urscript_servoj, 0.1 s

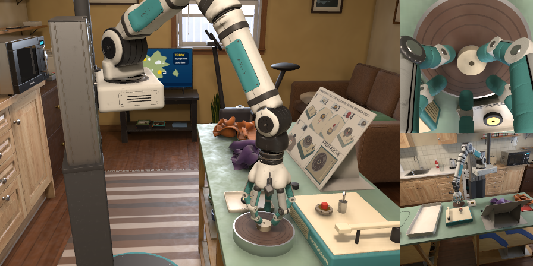R joints 57 51 97 -2 31 -153, 348 -484 71, 1 -2 -100, -14 99 -2, 50, tips 0 -33 146, 31 -10 146, 19 27 146, -20 27 146, -31 -10 146. Torso joints 788. Base. Camera -49 -1200 573, 27 90 -33, 96 -28 1
servoj([1.0006, 0.8908, 1.6880, -0.0379, 0.5353, -2.6766])
rq_move(174)
set_thumb([0.000, -0.033, 0.146])
set_index([0.031, -0.010, 0.146])
set_middle([0.019, 0.027, 0.146])
set_ring([-0.020, 0.027, 0.146])
set_little([-0.031, -0.010, 0.146])
set_torso([0.788])
set_base([0.000, 0.000, 0.0000])

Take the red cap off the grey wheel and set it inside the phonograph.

servoj([0.9725, 0.8458, 1.7131, -0.0246, 0.4872, -2.5545])
rq_move(173)
set_index([0.032, -0.011, 0.146])
set_ring([-0.021, 0.027, 0.146])
set_little([-0.032, -0.011, 0.146])
